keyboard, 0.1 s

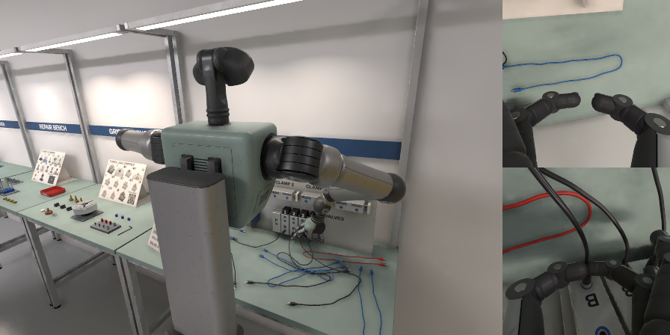R 243 742 1129, -14 94 31, -90 -26 35, 0, tips 0 -7 128, 23 77 145, 0 5 131, -23 78 145. L -344 589 1378, 5 100 5, -67 0 75, 11, tips 0 15 129, 23 -101 130, 0 -14 131, -23 -101 130. Base. Camera 793, -2 31 95, 100 5 0

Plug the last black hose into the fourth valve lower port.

-
